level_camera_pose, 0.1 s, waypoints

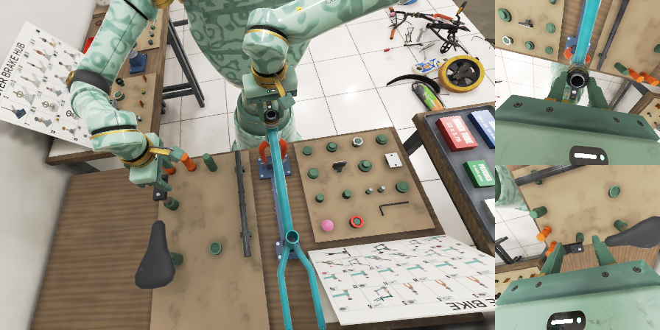R -276 513 226, 0 100 0, 10 0 -99, 54. L 1 469 367, 0 100 0, -99 0 -12, 39. Base. Camera 787, -11 90 43, 99 13 0
R431628307500600500510500401054 L500617342500600500401500488039 B500500500

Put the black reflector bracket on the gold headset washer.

R431628306 L501618341500600499401500488029 B499500500
